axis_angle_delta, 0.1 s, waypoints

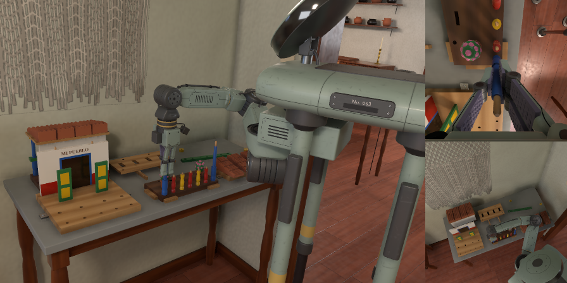R 561 34 94, 0 0 -100, -94 34 0, 9. Base. Camera -108 941 590, 45 -83 -33, -86 -50 7

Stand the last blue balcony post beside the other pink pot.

position: 0.0 0.0 0.0; rotation: -0.83 -0.47 0.29 0.5; gripper: 0.0
base: 0.0 0.0 0.0
